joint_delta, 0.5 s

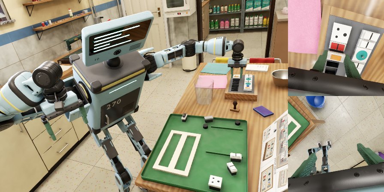R joints 164 68 -97 111 -60 115 -130, 380 -359 337, 0 0 -100, 0 -100 0, 110. L joints 135 90 -107 60 90 -89 -93, 352 764 80, 0 0 -100, 89 45 0, 44. Torso joints 365. Base. Camera 1068 -480 757, -73 49 -48, 62 77 -16

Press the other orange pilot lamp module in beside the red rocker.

R500498500499500499501500 L465495480491530546495490 B500500500
